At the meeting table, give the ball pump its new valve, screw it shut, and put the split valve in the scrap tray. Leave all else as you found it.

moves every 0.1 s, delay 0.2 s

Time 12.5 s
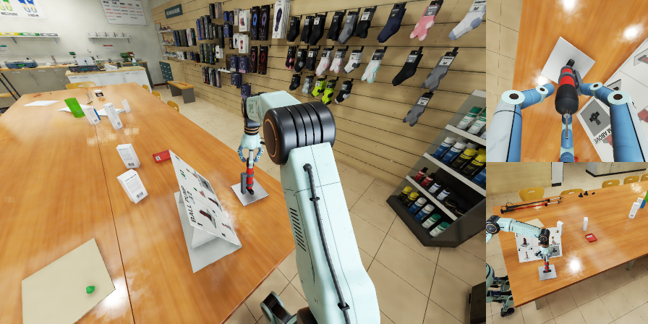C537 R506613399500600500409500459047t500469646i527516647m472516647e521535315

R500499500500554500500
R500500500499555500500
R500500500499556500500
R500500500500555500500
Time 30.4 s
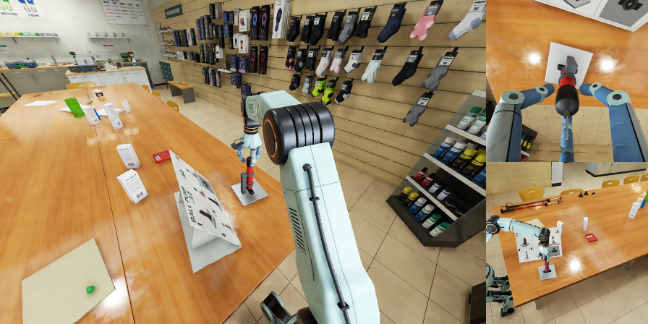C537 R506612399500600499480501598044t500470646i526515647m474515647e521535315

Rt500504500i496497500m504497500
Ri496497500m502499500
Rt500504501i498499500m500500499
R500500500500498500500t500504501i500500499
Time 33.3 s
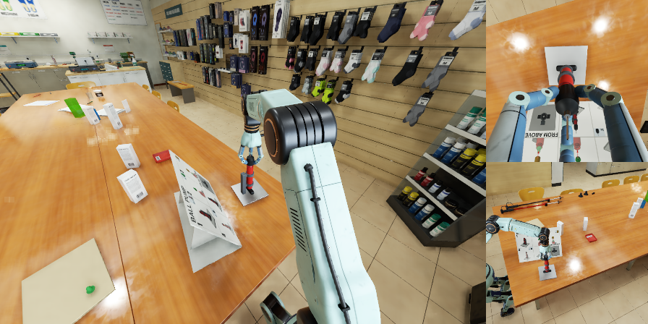C537 R506610399500600500493500400029t500477646i520510646m480512646e521535314

R500480500
R500483500
R500488500
R500494501
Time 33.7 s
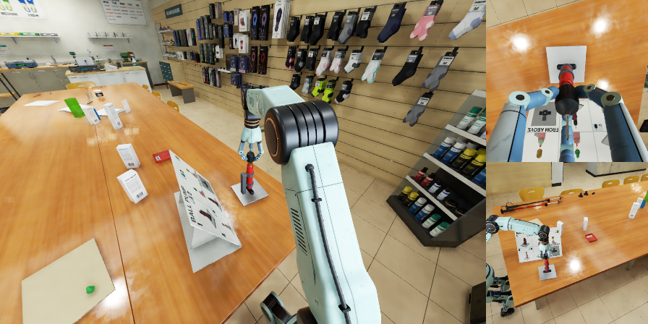C537 R506604399500600500493500400029t500477646i520510646m480512646e522534314

hold
hold
hold
R506500498500501500500
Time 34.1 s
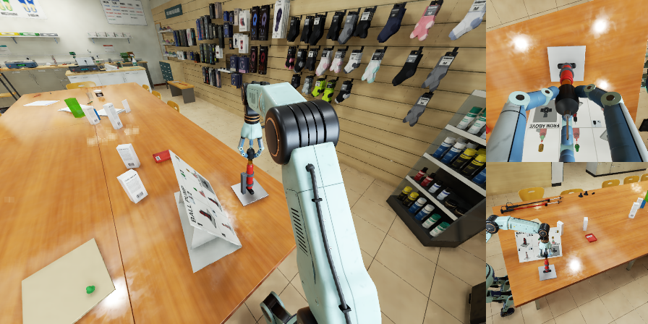C537 R506601399500600500493500400029t500477646i520510646m480512646e522534314

R513499496500503500500
R525497493500506500500
R535499490500509500500
R541509488500511500500
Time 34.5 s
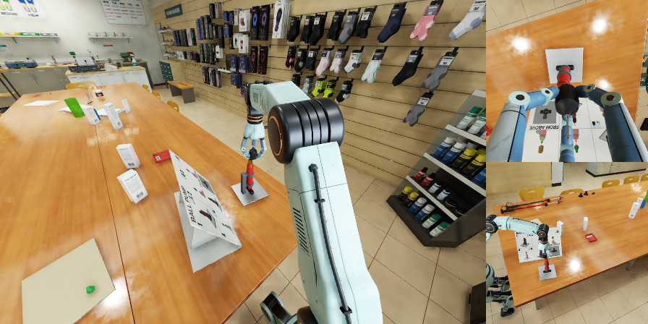C537 R510601398500600500490500401029t500477646i520510646m480512646e523533313

R541521487500512500500
R537533489500513500500
R532540492500512499500
R529543494500512499500
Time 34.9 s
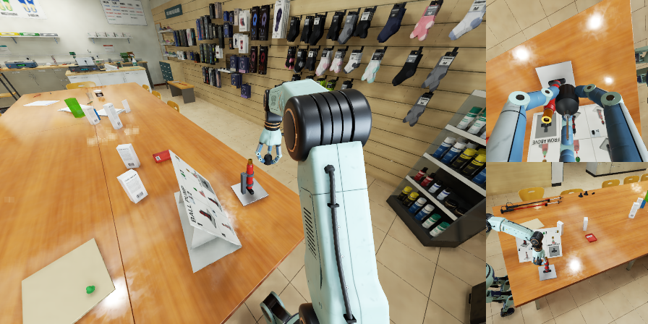C537 R527607393499600500473500404029t500477646i520510646m480512646e528528308

R527542495500512500500
R528542494500512500500
R528541494500512499500
R528542493500512499500t500514494m518490492
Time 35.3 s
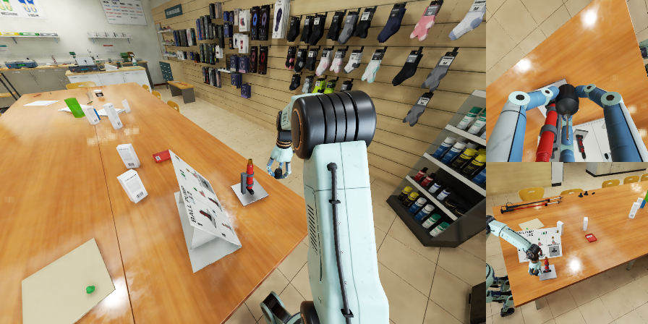C537 R540625390499600500456500410029t500477646i520510646m480512646e531529310

R525543494500512500500
R516543496500511500500
R506541498501510499500
R501533499501508499500
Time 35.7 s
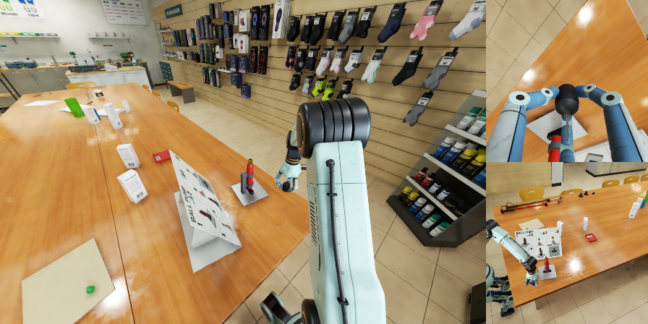C537 R551644388499600500440499420029t500477646i520510646m480512646e536533316

R500523499500505500500
R500515500
R499510500
R499505500
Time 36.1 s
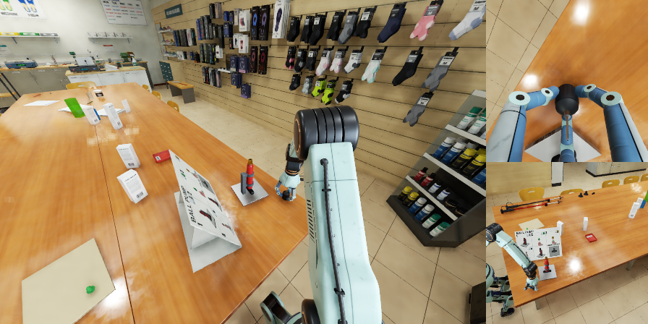C537 R552657387500600500433500426029t500477646i520510646m480512646e537538321

hold
hold
R500501500t500507497i490494496m509495496
Rt500500499i499500500m501500500
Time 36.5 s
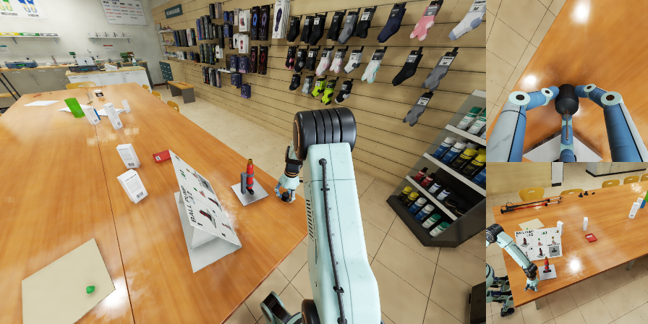C537 R552659387500600500433500426029t500477646i520510646m480511646e537540323

Rt500498500i502501500m498501500
R500500500t500496500i503502500m497502500
R500496500t500492501i508505500m493504500
R500489500t500492501i508505500m493504500
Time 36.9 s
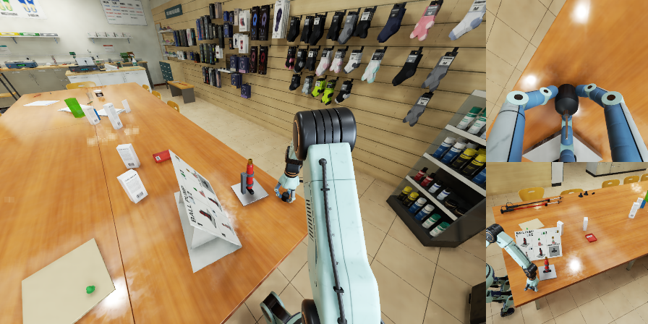C537 R552659387500600500433500426032t500475646i521511647m479512647e537540323

R500477501t500495500i505504500m495503500
R499466501t500499500
R498461500
R496458499
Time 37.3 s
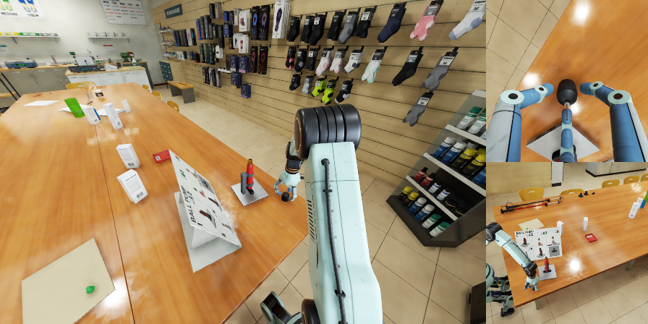C537 R552652387500600500433500426049t500467646i528516647m472516647e537537320

R490458501
R484458504
R477462507
R471463509
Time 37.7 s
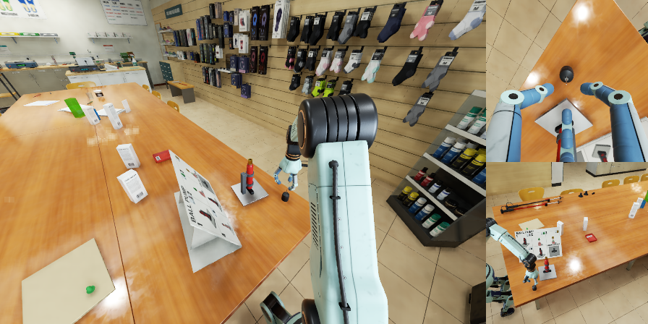C537 R548633388500600501433500426049t500468646i528516647m472516647e535531312

R469463507
R469462506
R469462507
R467464509
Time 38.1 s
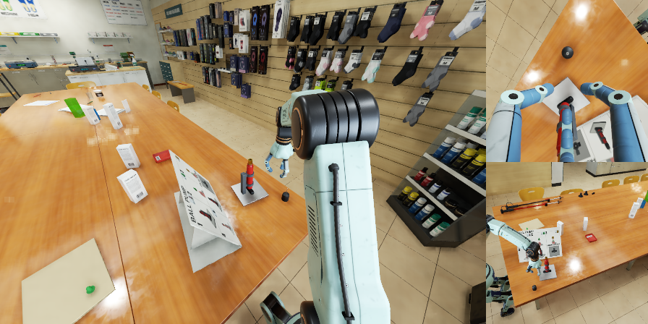C537 R536617391500600500433500426049t500468646i528516647m472516647e531528308

R463470510
R460479509
R460490510
R464498510
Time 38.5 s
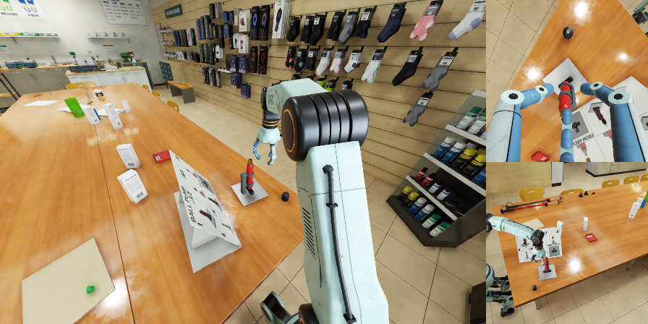C537 R521602395500600500433500426049t500468646i528516647m472516647e527529308

R474502508
R485501505
R492501503
R496500502
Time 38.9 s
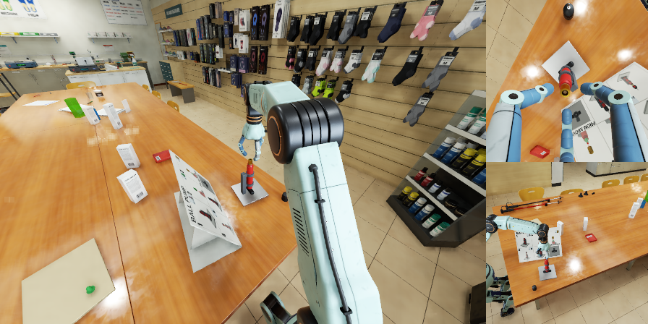C537 R508601398500600500433500426049t500468646i528516647m472516647e522533312

hold
hold
hold
R499504502
R499508503
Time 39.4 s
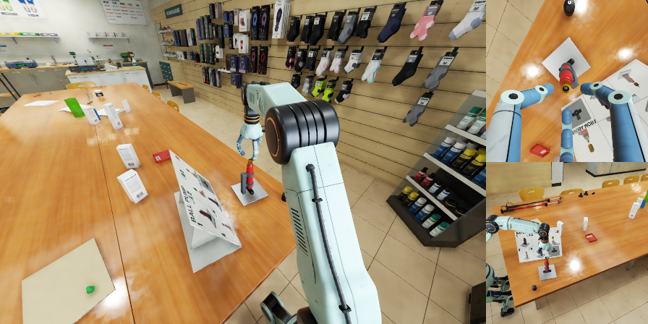C537 R506601399500600500433500426049t500468646i528516647m472516647e522534314

R500515503
R500520502
R500519501
R500513501
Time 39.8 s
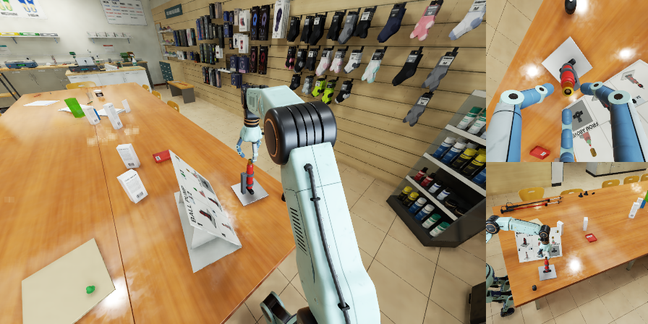C537 R506606400500600500433500426049t500468646i528516647m472516647e521535315

R500507500
hold
hold
hold
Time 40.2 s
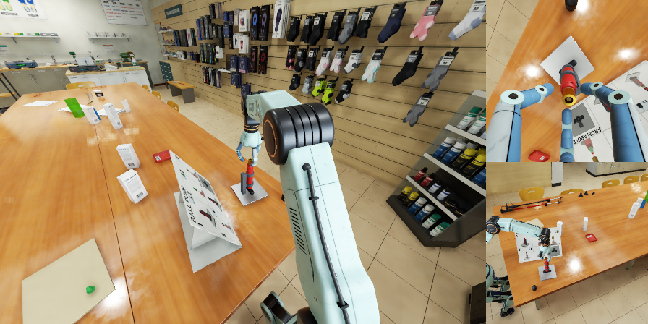C537 R506611400500600500433500426049t500468646i528516647m472516647e521536316

Rt500505500i496498500m505498500
hold
Rt500505500i496498500m505497500
Rt500505500i496498500m504497500
Rt500505500i496498500m504497500
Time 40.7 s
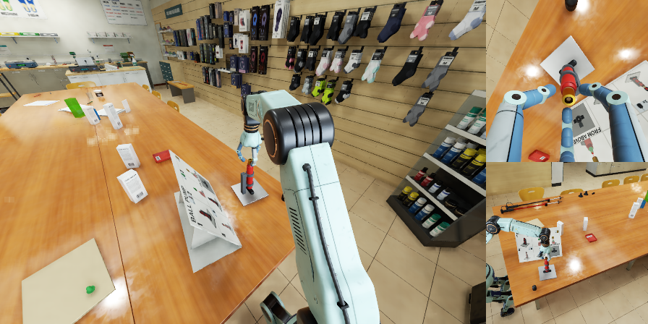C537 R506611400500600500433500426043t500472646i526515647m475515647e521535316

Rt500505500i496498500m504497500
Rt500505500i496498500m505497500
Rt500505500i496497500m505498500
Rt500505500i496497500m505498500
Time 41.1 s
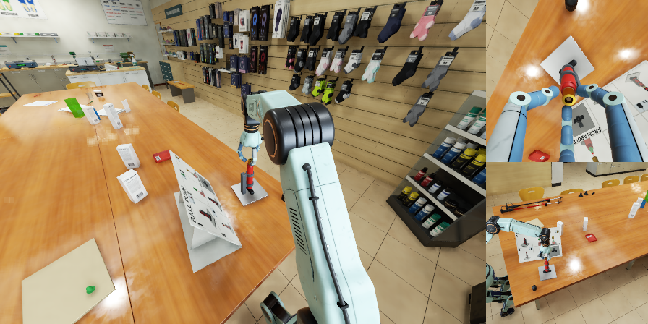C537 R506611400500600500433500426031t500478646i521512647m480511647e521535316

Rt500505500i496497500m505497500
Rt500505500i496498500m505497500
Rt500505500i495498500m505497500
Rt500501500i499500500m501499500
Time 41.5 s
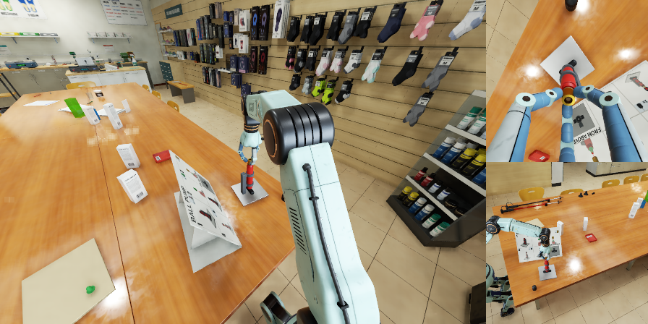C537 R506611400500600500433500426021t500483646i518510647m485509647e521535316

Rt500503498i495497497m505497497
Rt500507496i491494494m509494494
Rt500508496i489493494m511494494
R500498500i490494495
R500494500m509495495
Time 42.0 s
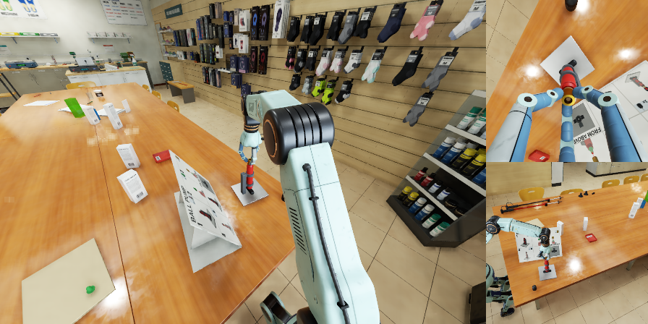C537 R506611400500600500433500426016t500485647i516509646m487508647e521535316

R500488500
R500482500
R500481499
R500485500
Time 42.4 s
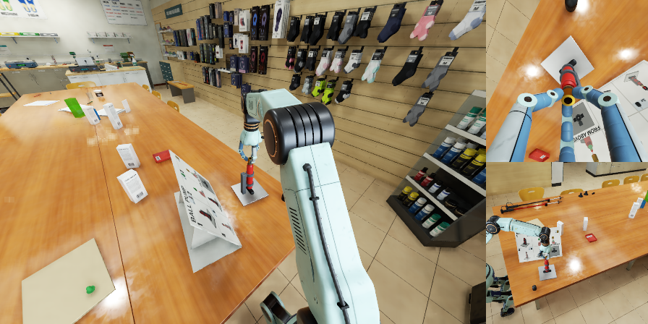C537 R506608400500600500433500426016t500485646i516508646m487508646e521535315

R500492500
R500497500
hold
hold
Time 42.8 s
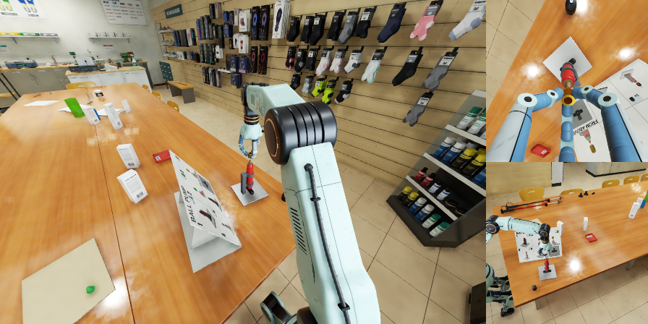C537 R506602400500600500433500426016t500485646i516508646m487507646e521535315

hold
R504499496
R510498490
R517497480
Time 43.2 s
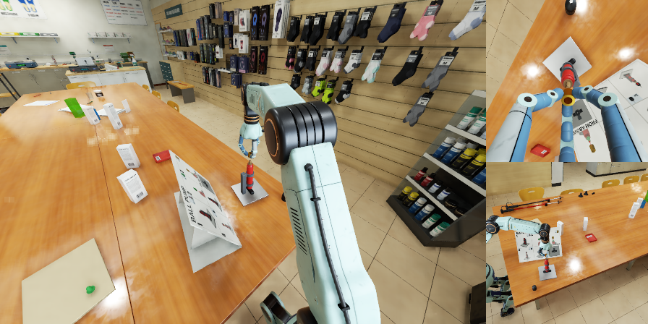C537 R506602400500600500433500426016t500485646i516508646m487507646e522535315

R524499473
R527510470
R526523472
R525534475
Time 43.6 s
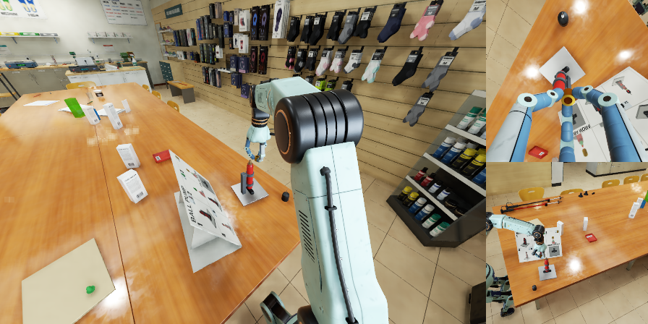C537 R514602391499600500433500426016t500485646i516508646m487507646e524528307

R524540476
R523543476500500499500
R522542477
R521543477
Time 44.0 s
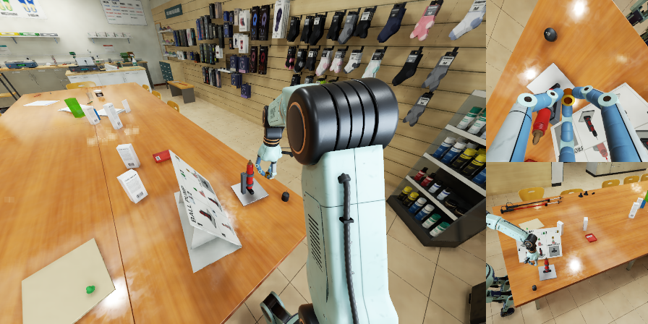C537 R525617380499600500433500426016t500485646i516508646m487508646e527523299

R521543477
R521542478
R519542480
R512542486t500508496i491495496m508494495
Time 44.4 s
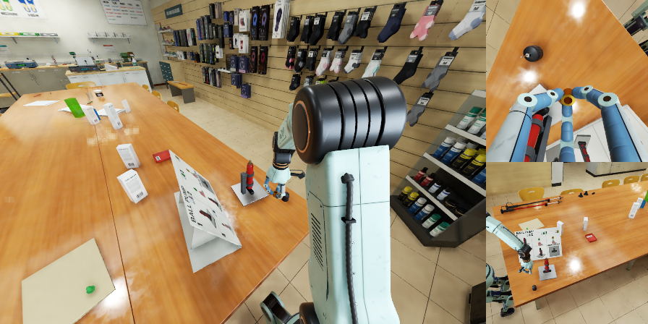C537 R534636369500600500433500426016t500485646i516508646m487508646e528523298

R504541493
R500532498
R499523500
R500515500
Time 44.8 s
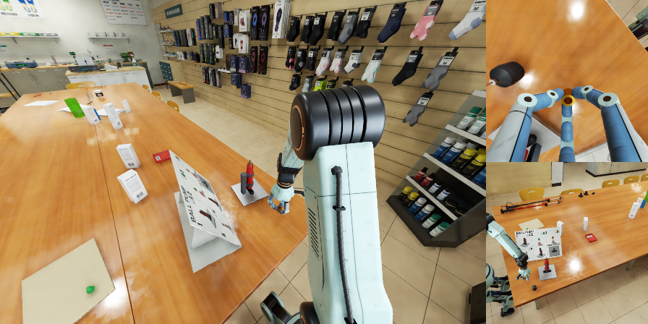C537 R539654364500600500433500426016t500486646i516509646m487507646e530526305

R500510499
R499505500
hold
R500501500
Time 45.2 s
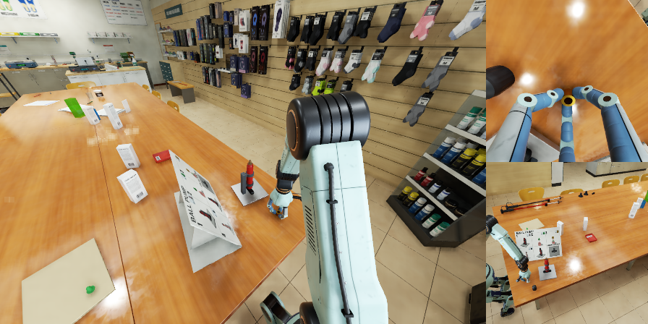C537 R538660364500600500433500426016t500486646i516509646m487507646e530530310

hold
Rt500506497i493496497m506495497
Rt500502499i498499499m502498499
Rt500499500i501500500m499500500
R500501500500499500500t500497500i503502500m497502500
R500500500t500495500i504502500m496502500
R499494500t500489500i509505500m491506500
R498486501i505503500m492504500
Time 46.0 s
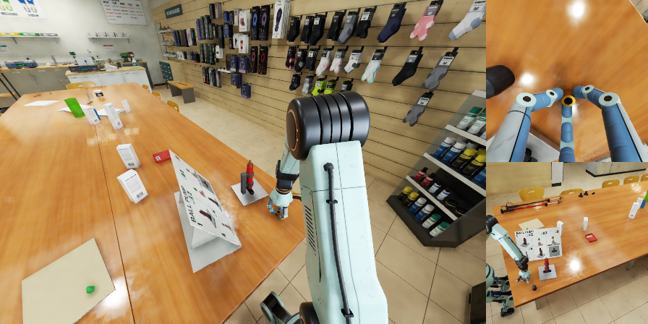C537 R538660364500600500433500426018t500484646i517509646m486508646e530530310

R496473503t500494500
R494462505
R489455511i499500500
R484454516
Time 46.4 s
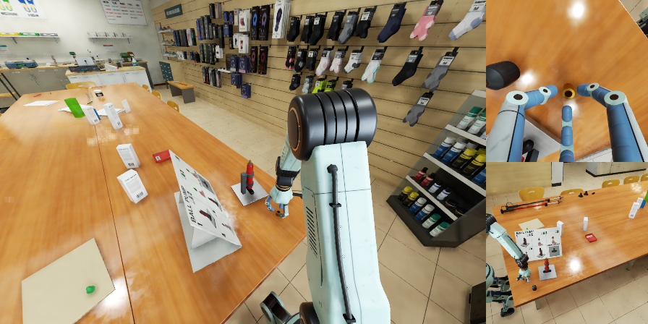C537 R537654365500600500434501425037t500474646i524513646m478513646e529527306

R482454520
R482454521
R482454521
R482455520
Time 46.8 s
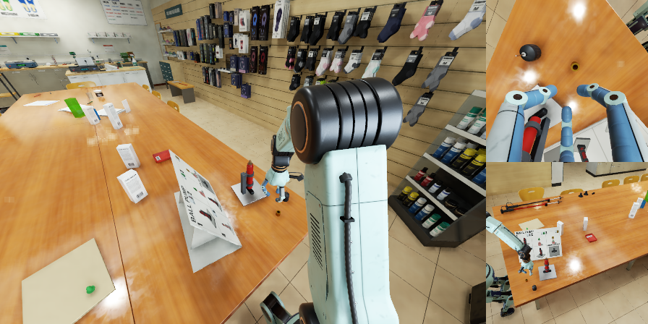C537 R531634371500600501433501425037t500474646i523513646m477513646e528523299

R481457521
R479458523
R476463527
R472469531
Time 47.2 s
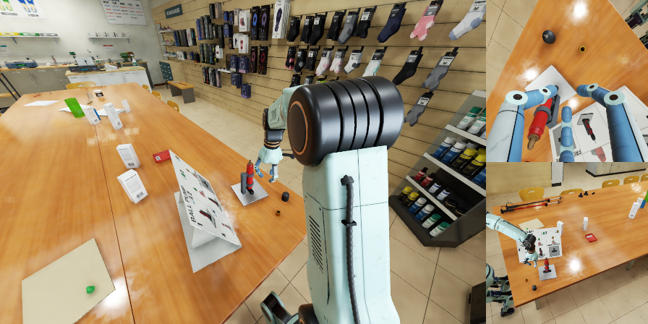C537 R523614380501600501434501425037t500474646i523513646m477513646e526523298

R471483534
R472496533
R479502524
R488503513
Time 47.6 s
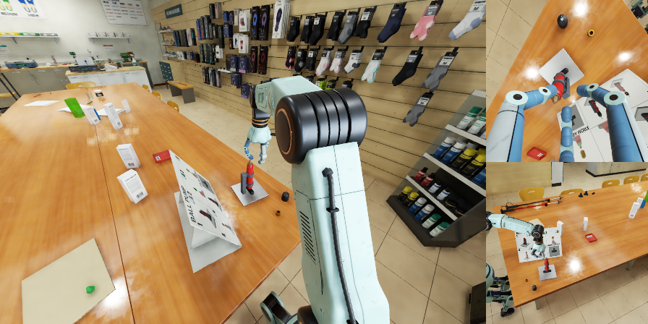C537 R512601393501600500433501425037t500474646i523513646m477513646e524529307

R494502506
R497501503
hold
hold
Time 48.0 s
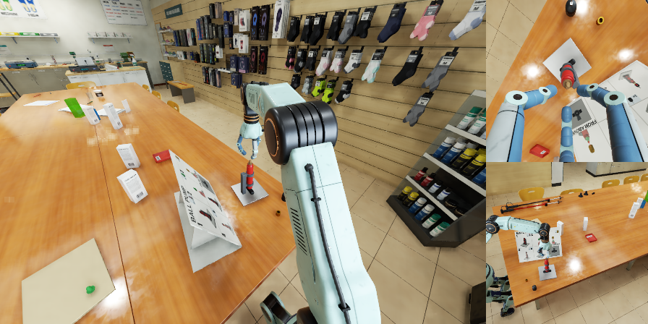C537 R506601400501600500433500425037t500474646i523513646m477513646e521535315

hold
R501505499
R501512497
R501519497
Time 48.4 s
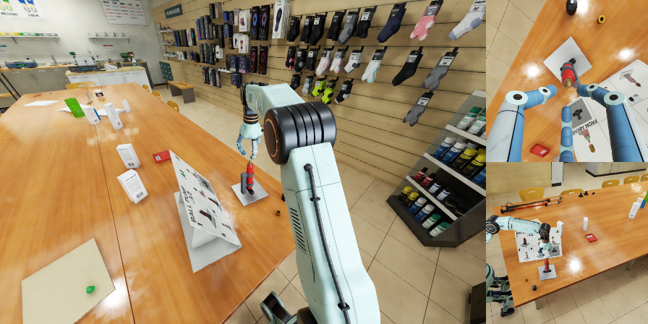C537 R505601400500600500434500425037t500474646i523513646m477513646e521535315

R501522499
R501519500
R500513500
R500506500
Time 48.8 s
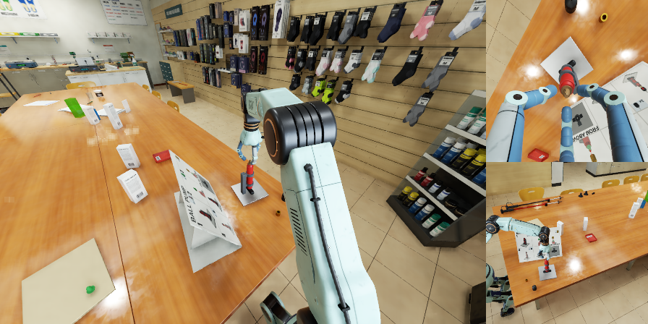C537 R506610399500600500433500425037t500474646i523513646m477513646e521535314

hold
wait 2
Rt500504500i496498500m504498500
hold
Rt500504500i496498500
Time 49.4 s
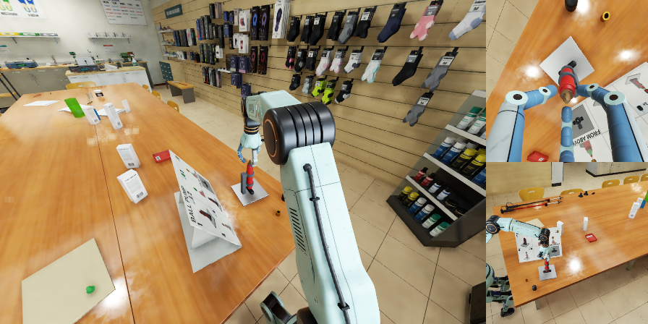C537 R506612399500600500433500425037t500474646i523513646m477513646e521535315

Rt500504500i496498500m504498500
Rt500504500i496498500m504498500
Rt500504500i496498500
Rt500504500i496498500m504498500
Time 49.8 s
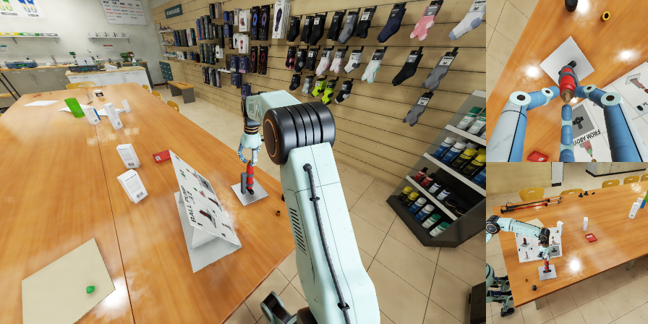C537 R506612399500600500433500425028t500478646i519511646m481511646e521535315

Rt500504500i496498500m504498500
Rt500504500i496497500m504498500
Rt500504500i496497500m504498500
Rt500504500i496497500m504498500
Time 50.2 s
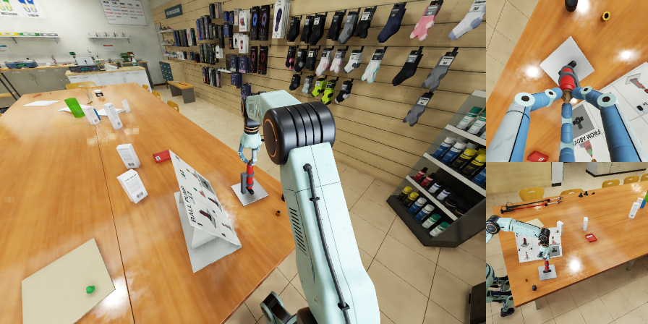C537 R506612399500600500433500425018t500483646i514508647m485508646e521535315

Rt500504500i496498500m504498500
Rt500502500i499500500m502499500
Rt500502498i495498497m504498497
Rt500505497i491495495m508495495
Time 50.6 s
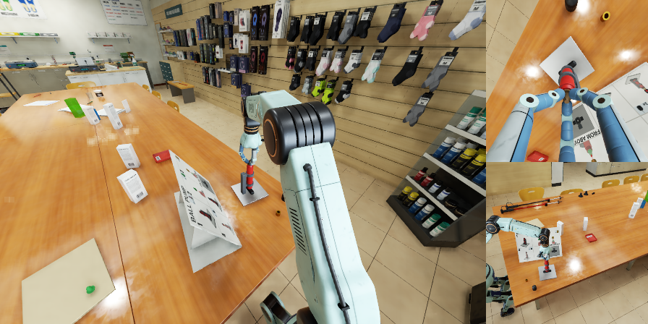C537 R506612399500600500433500425010t500487647i511506647m488507647e521535315

Rt500506497i491495495
R500498500
R500495500
R500490500
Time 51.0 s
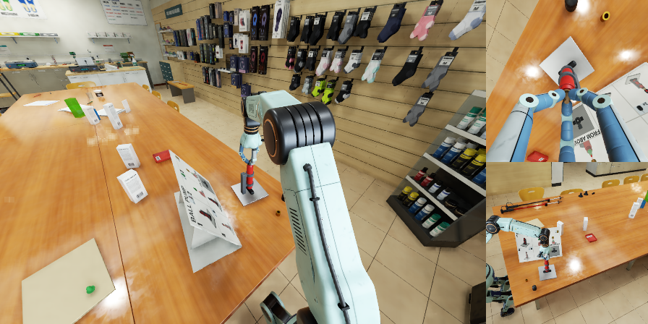C537 R506612399500600500433500425008t500488646i510505646m489506646e521535315

R500485500
R500484500
R500487500
R501493500
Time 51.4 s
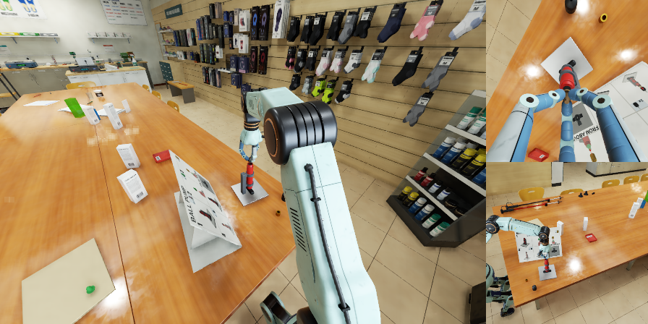C537 R506607399500600501433501425008t500488646i510505646m489506646e521534314

hold
hold
hold
R500500494
R501500488
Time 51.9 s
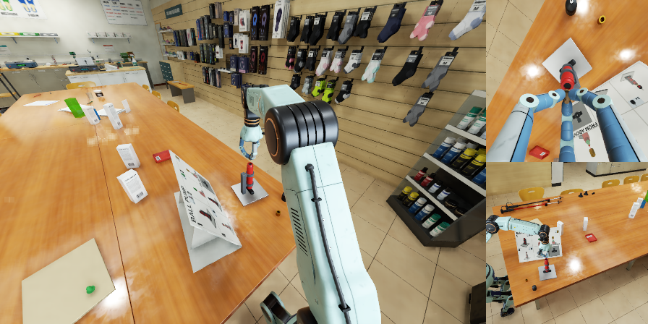C537 R506604399500600500433500425008t500488646i510505646m489506646e521534314

R504500477
R506503467
R506511461
R506520459
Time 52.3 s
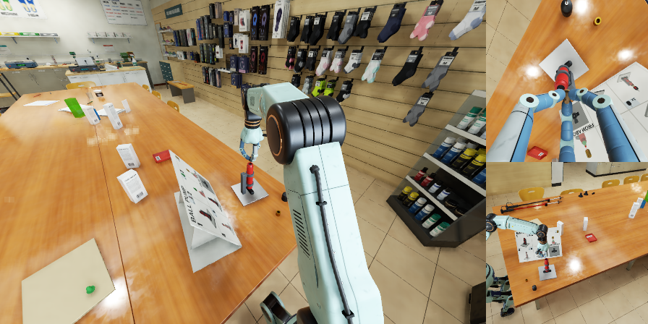C537 R507604394500600500433500425008t500488646i510505646m489506646e522530309

R505529461
R504533465
R505536467
R506537469
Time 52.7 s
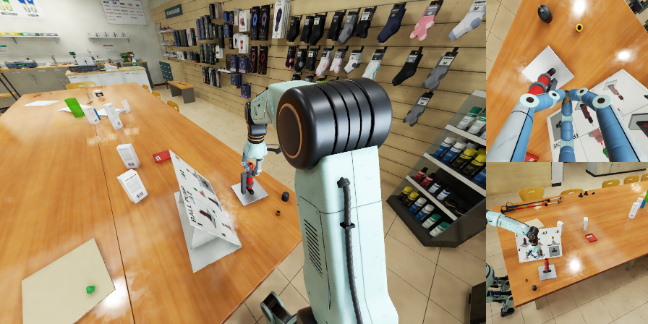C537 R509613377500600501433501425008t500488646i510505646m489506646e523522296

R505538470
R503541470
R503541472
R504541475
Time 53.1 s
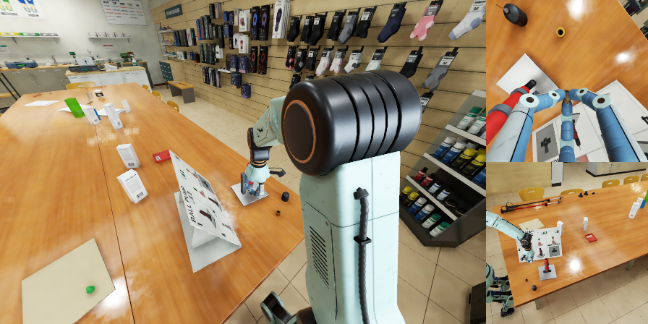C537 R512629363500600501434501425008t500488646i510505646m489506646e524520290

R504539484
R503537492
R501529498
R499521501
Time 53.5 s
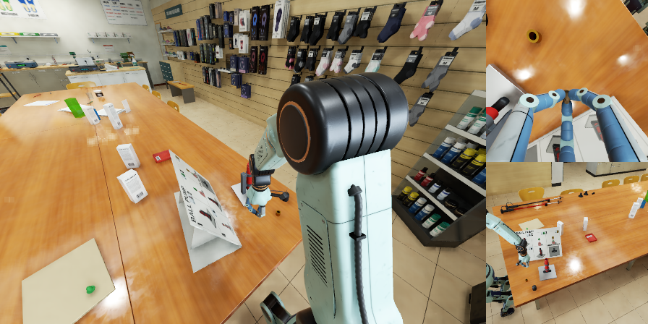C537 R513645354500600500434500425008t500488646i510505646m489506646e522522294

R499514500
R500510500
hold
hold
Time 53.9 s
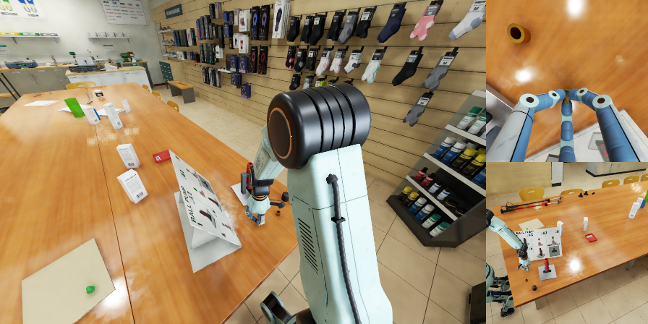C537 R513657353500600500434500425008t500488646i510505646m489506646e521525300

R500500500
hold
Rt500504498i494497497m506497497
Rt500501499i498499499m502499499
R500501499t500499500i501501500m499501500
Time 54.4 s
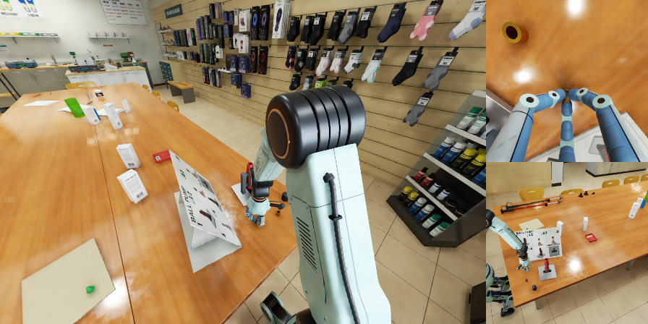C537 R513658353500600500433500425008t500488646i510505646m489506646e520526301

Rt500497500i503502500m497502500
R500499500t500495500i504503500m495502500
R501494501t500490500i510506500m491505500
R501486501t500492500i508504500m494504500
